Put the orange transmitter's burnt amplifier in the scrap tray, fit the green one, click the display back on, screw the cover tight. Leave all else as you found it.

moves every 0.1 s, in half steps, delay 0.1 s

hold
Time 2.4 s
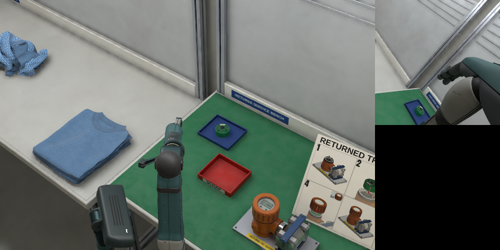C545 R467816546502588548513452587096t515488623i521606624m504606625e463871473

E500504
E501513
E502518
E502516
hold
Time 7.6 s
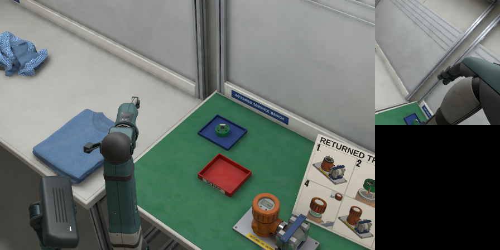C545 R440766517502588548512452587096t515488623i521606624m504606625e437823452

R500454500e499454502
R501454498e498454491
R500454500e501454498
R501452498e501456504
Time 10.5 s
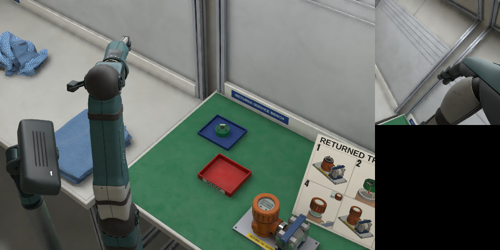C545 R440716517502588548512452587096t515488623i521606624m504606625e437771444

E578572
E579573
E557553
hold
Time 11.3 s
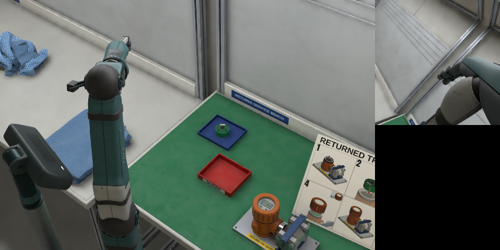C545 R440716517502588548512452587096t515488623i521606624m504606625e437771444

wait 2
R500490500e500490500
R500474500e500474500
R500460500e500460503
R501452498e500456510
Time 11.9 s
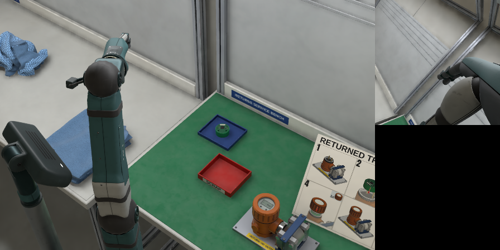C545 R440713517502588548512452587096t515488623i521606624m504606625e437769444

R500456500e500456497
R502468501e500464487
R500484500e498482489
Re501496498
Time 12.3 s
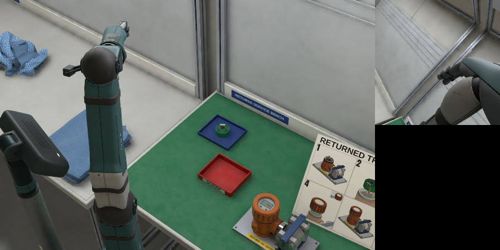C545 R440705517502588548513452587096t515488623i521606624m504606625e437760444

hold
hold
R501500498
hold
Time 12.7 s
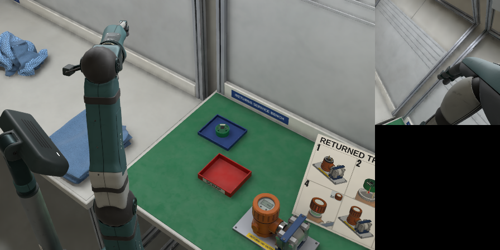C545 R440705517502588548512452587096t515488623i521606624m504606625e437759444

Ri499500500m500492500
Ri497500500m500470494
Ri495500500m501447474
Ri495500500m502449453
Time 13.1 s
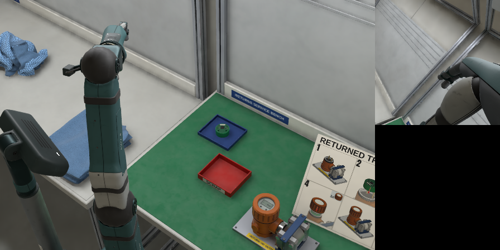C545 R440705517502588548513452587093t515488623i519606624m504585622e437759443

Rm502470457
Rm501490475
Rm500499492
Rm500500498
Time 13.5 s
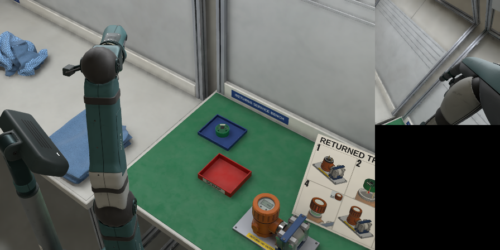C545 R440705517502588548513452587072t515488623i515605624m506544576e437759443

Rm500500499
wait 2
R525508506499510502500t500503501i500497501
R552518514498522503500
R576528522496530505500
R589536524498534506500
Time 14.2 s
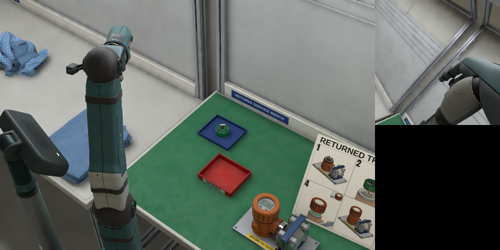C545 R445707518504588547519453586069t515490624i515603624m506544574e436760442

R596544525497536508500
R602550521497536508500
R603556522498536509500
R602562521499534512500
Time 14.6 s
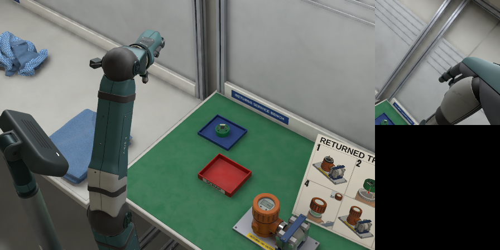C545 R463716523510590543542457580068t515491624i515603625m506544574e433760437

R601568516499534512500
R602570511499532512500
R600574507500532513500
R598578506500530513500
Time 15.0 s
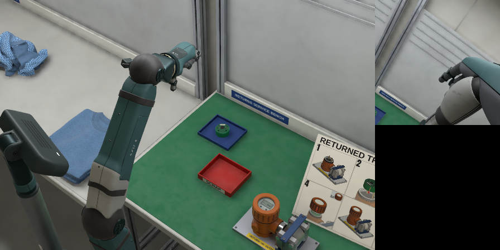C545 R482729527511591540563462568068t515491624i515603625m506544574e430760435

R592580504502528514500
R587582500503528512500
R582586497503526512500
R578588493505526514500
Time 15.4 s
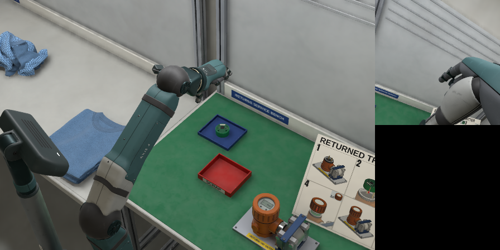C545 R500745528510592539578469554068t515491624i515603625m506544574e428760436

R574592491505526514500
R574594488505526514500
R571596486505524514500
R566598485505524514500
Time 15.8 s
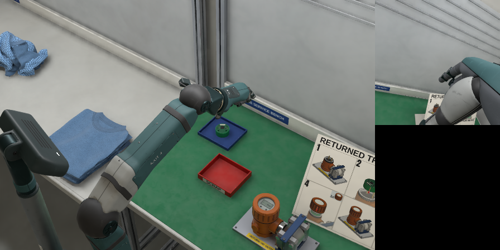C545 R515764527507591540589476538068t515491624i515603625m506544574e427760437

R560602483506524512500
R556604479506522512500
R547608478507522510500
R544610475507522510500
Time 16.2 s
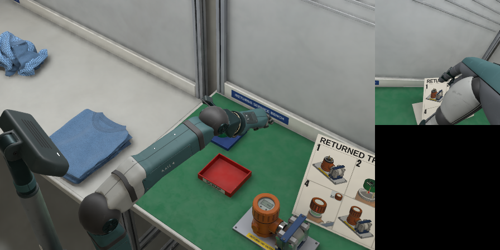C545 R526784525505590543596484522068t515491624i515603625m506544574e428760439

R536610472507520510500
R531610468507520510500
R521610466507520510500
R512610464507518508500
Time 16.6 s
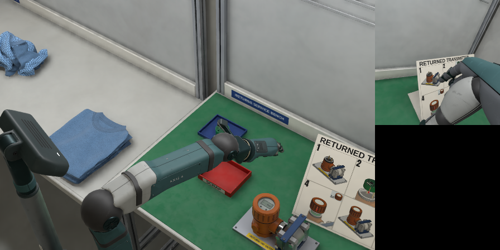C545 R534807520505588548599490507068t515491624i515603625m506544574e429760441

R504608465507516508500
R496608465507516508500
R484606461505514506500
R472602457505512506500
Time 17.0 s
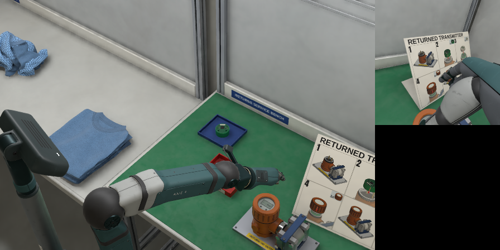C545 R534830513506585552600496494068t515491624i515603625m506544574e430760442

R464588461505510504500
R465572466503508502500
R478544479
R492516491
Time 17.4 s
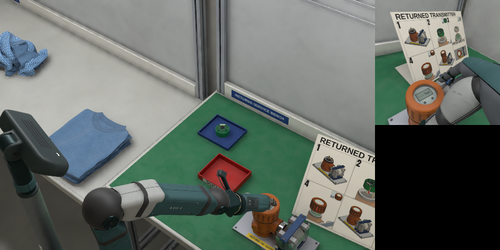C545 R528848506507584554599500487068t515491624i515603625m506544574e429760442

hold
hold
hold
R524500518500500500500
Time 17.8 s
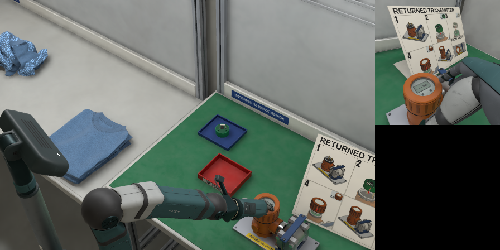C545 R527850505507584554599500487068t515491624i515603625m506544574e429760442

R545502534
R554512541500498500500
R545518534500498500500
R527526518
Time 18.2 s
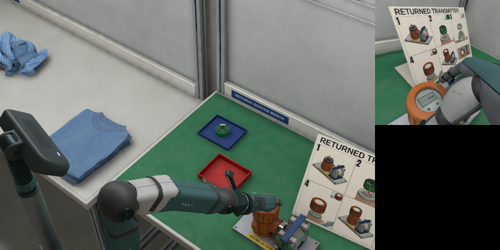C545 R535852511506584554599500488068t515491624i515603625m506544574e438759447

R509532504
R501524498
hold
hold
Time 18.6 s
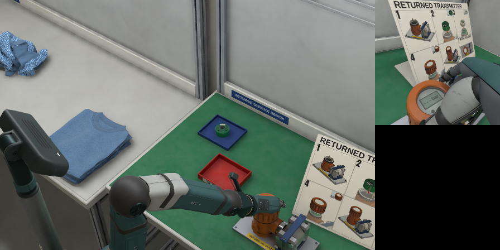C545 R537857512506584554599500488068t515491624i515603625m506544574e444760450

hold
Rt500512501i500486501
hold
Rt500511500i500488500
Rt500501500i500496500
Rt500514502i501484502m500500497
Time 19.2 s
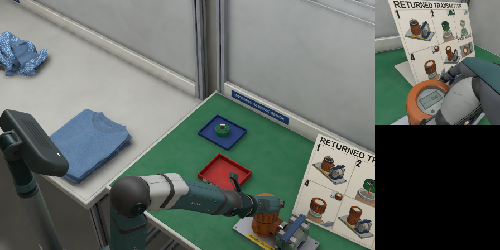C545 R537857512506584554599500488055t515499625i515594625m506544574e445760451

Rt501527501i502471500
R500498500494496501500t501532500i502467499m500500497
R500498503484486501500t501532499i502466498m500500497
R502498504474478501500m500500497
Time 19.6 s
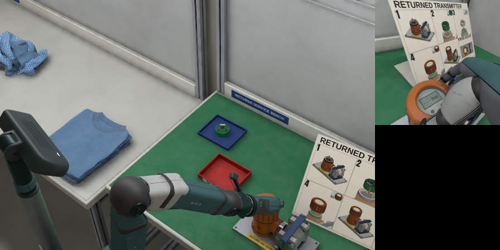C545 R538857512506584554599500489054t516500625i515593626m506544571e445760451

R501498506473476500500t499532499m500500497
R500496507474474501500t496532499i502468498m500500497
R498496509474474501500
R498498509476472499500t493532498m500500497
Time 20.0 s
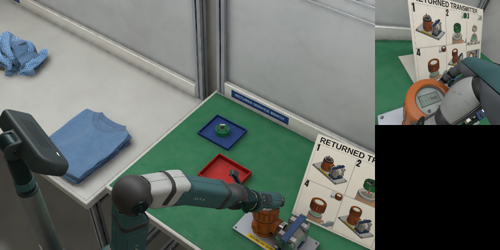C545 R538857512499592538600499504054t521499625i515592626m506544568e446760451

R497498510477470498500
R497498510477470498500t491533498i503468497m500500497
R497498510477470498500
R496498509478470496500t490533498m500501498
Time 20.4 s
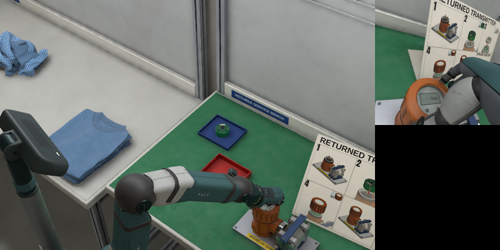C545 R538856512496597522597499523054t521499625i514592626m506544565e448760453

R495498506479468494500
R496500505479468492500
R496500505482468491500
R496500502485476494500
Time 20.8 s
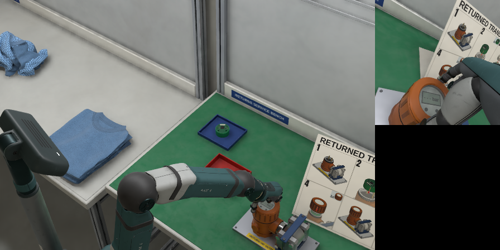C545 R538856513497600507590500543054t515500625i516592626m506545563e449761454

R497500500492488497500t499532499i502467498
hold
hold
Rt500516501i500483501
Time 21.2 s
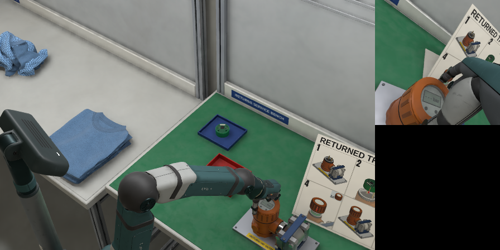C545 R538856513500600501585500552054t513500625i517593626m506545563e449761454

Rt501500500i499500500
Rt500498500i499502500
Rt501496500i500503500
R501498498t501491499i500509499m500499503
Rt502492499i499509498m500499507
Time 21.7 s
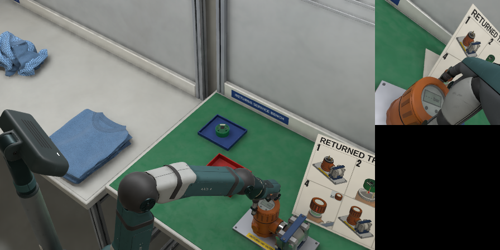C545 R537856513500600500585500552060t513497625i517597626m506545563e449761454

Ri499506499m500498507
R500498500m500500506
Rt501499500m500500505
hold
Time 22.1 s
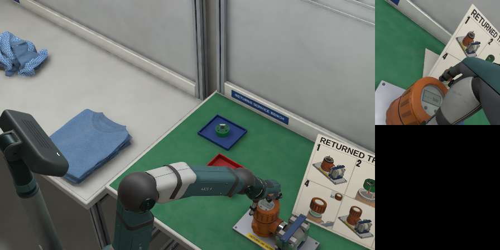C545 R537856513500600500585500552069t514490624i516604624m506543571e449761454

Rt500501501i499498501
R497496508495498506500m500500501
R491492518488494516500
R482488521485492524500
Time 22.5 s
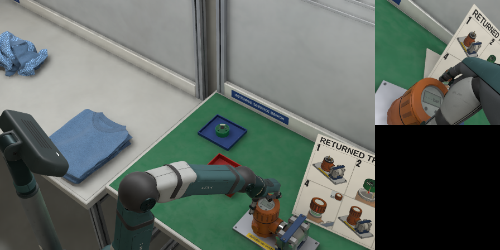C545 R537855514497600498585504553067t515491624i515603625m506543574e450761454

R471488516484494525500
R457490500490494517500
R445496484494496508500
R442500477
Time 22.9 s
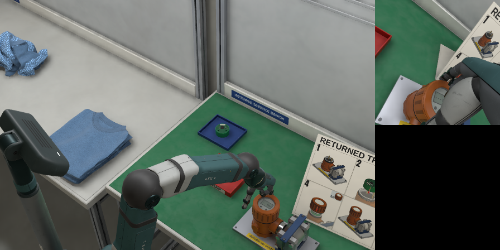C545 R530853516483598488580520556070t515491624i516608623m506543574e451761456

R446500472499498502500i498491503
R459500464i497487504
R474500455500506500500i493486504
R493500450502510501500t501500500i492487503
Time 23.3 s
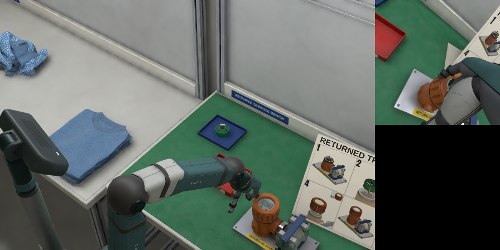C545 R519853512484598488579521558069t515491624i522606624m506543574e443760451

R507502448499514502500i490492501
R523504450499514502500
R534504455499514502500i493508498
R541504466500514500500i495514497
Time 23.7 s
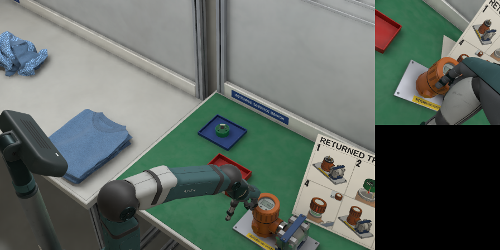C545 R519853503482598489583521552058t516491624i515585628m506543574e438759447

R549502474500512500500i497518495
R554502488500508500500i498523494
R556502505500506500500i498526493
R548502526500500500500i499527494
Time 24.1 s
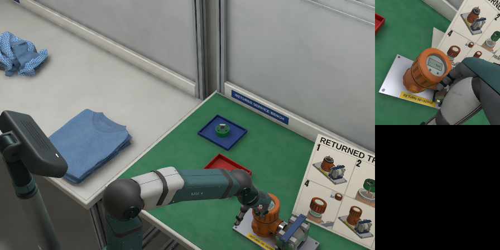C545 R527853498481598490586521546058t516491624i512584627m506543574e441760449

R535504544i500525494
R514504555498490499500i503512497
R496502552501488498500i505498502
R485500544500488500500i506490505
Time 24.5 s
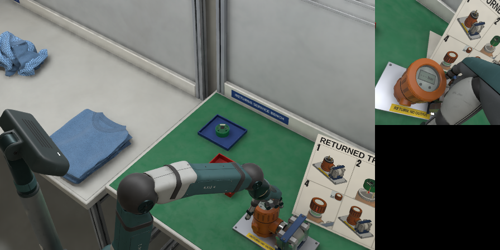C545 R534853505482598490585521548073t516491624i510615618m506543574e449761453

R478500539500490500500i507484507
R469502534499490502500i507480508
R460504527499490502500i506476509
R454504515499490502500i503472509
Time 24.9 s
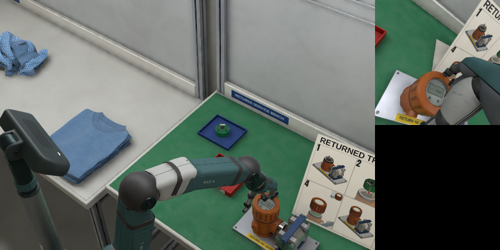C545 R531852512483598489582520553074t515491624i517616619m506543574e449761454

R450506503499492502500i500471508
R454506485i496475506
R460508467i494480504
R476508455498506503500i492488502
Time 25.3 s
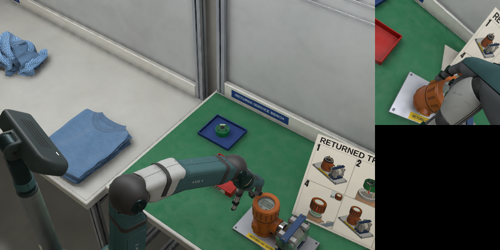C545 R521852513485598489579519558063t515491624i523596627m506543574e444760452

R493504450498510503500i493495500
R506502452498512503500i494501499
R517502458499512502500i496505499
R525502464500512500500i497507499
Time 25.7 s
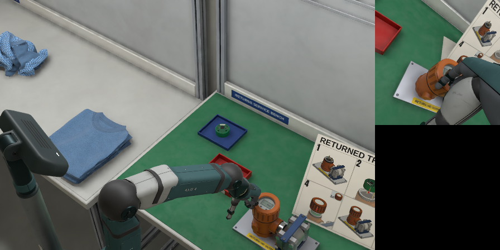C545 R519852504482598489582521553058t516491624i516584628m506543574e439759447

R531500468500510500500i498508499
R541502478500510500500i499510498
R550502490500508500500i499512498
R550502507i500515498
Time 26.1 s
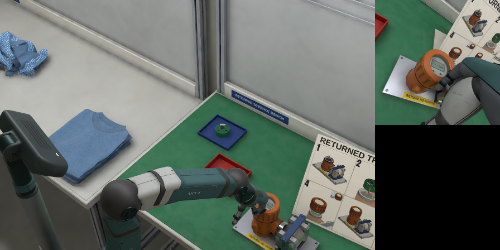C545 R524852499481598490586521547056t516491624i514580627m506543574e440759448

R546500522i501518498
R536500539500496500500i501520498
R522502557501492498500i502521498
R509504572501488498500i503520498
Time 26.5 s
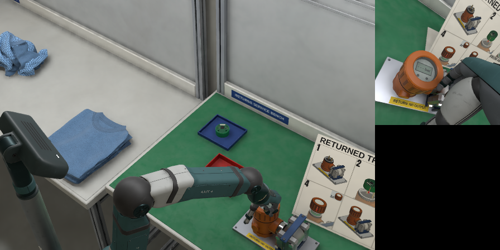C545 R533852499481598490587522545059t516491624i512587626m506543574e447760451

R497504578500486500500i505508499
R491504556500488500500i508494503
R491504528500492500500i507489504
R493502510i505486504
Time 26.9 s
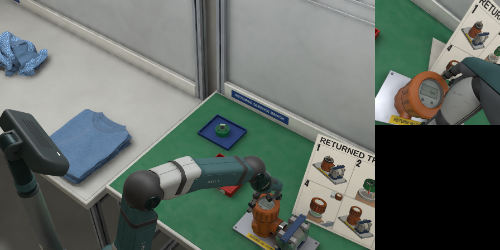C545 R535852511483598490584520551070t515491624i515608622m506543574e452761455

Ri503484504
R493504502i501483504
Ri501481505
Ri500481505
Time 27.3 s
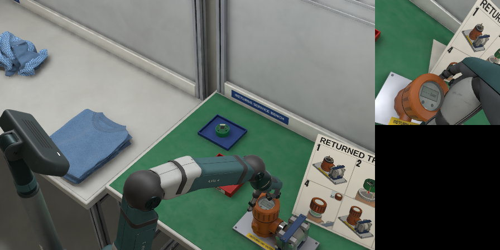C545 R536852511483598490583520551069t515491624i518606623m506543574e452761456

hold
R487504500
R470504503498496503500i499482503
R455504504498492503500
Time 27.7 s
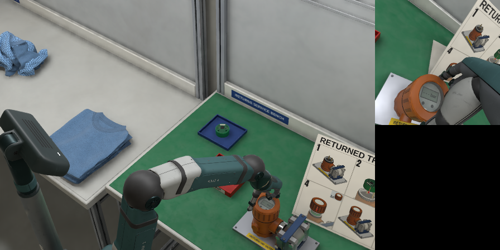C545 R535852512483598490583519552068t515491624i518606624m506543574e452761456

R446504505498490503500i498480504
R449504502498492503500
R452502491498494503500i495475506
R457502480
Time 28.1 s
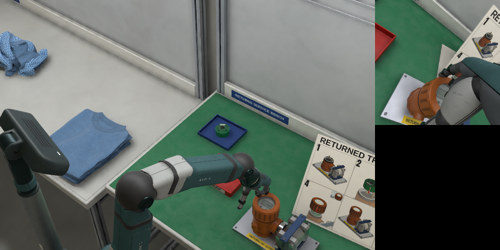C545 R526852515484598488580520557070t515491624i521609623m506543574e448760454

R462504467i492479504
R474504458500506503500
R490504453499510502500i493495500
R502502454499510502500i495501499
